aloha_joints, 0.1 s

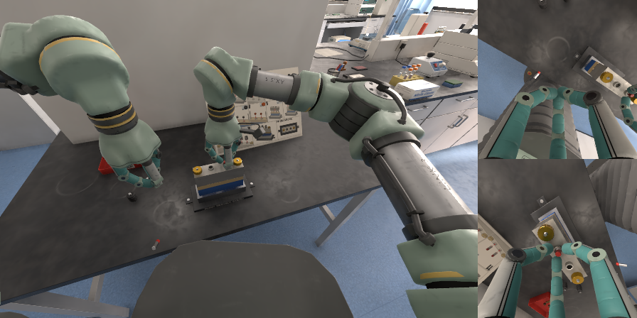R joints 97 4 -82 89 -126 122 84, 456 63 973, 0 0 -100, -77 64 0, 16, tips 0 -16 146, 14 9 146, -14 7 146. L joints 128 50 -104 133 -95 103 41, 332 210 1027, 0 0 -100, 99 -12 0, 0, tips 0 8 145, 5 -5 145, -5 -1 143. Torso joints 297. Base. Head 3 45. Camera 107 6 1334, 70 4 -71, 5 -100 0
[2.232, 0.867, -1.817, 2.328, -1.650, 1.796, 0.709, 0.00, 0.000, 0.008, 0.145, 0.005, -0.005, 0.145, -0.005, -0.001, 0.143, 1.688, 0.063, -1.436, 1.554, -2.192, 2.125, 1.475, 0.11, 0.000, -0.016, 0.146, 0.014, 0.009, 0.146, -0.014, 0.007, 0.146, 0.297, 0.000, 0.000, 0.000, 0.053, 0.785]

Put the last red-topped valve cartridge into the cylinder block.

[2.232, 0.867, -1.817, 2.328, -1.650, 1.796, 0.709, 0.00, 0.000, 0.006, 0.146, 0.005, -0.003, 0.147, -0.005, -0.003, 0.146, 1.689, 0.062, -1.436, 1.553, -2.191, 2.126, 1.474, 0.14, 0.000, -0.018, 0.147, 0.016, 0.010, 0.146, -0.016, 0.008, 0.146, 0.297, 0.000, 0.000, 0.000, 0.053, 0.786]
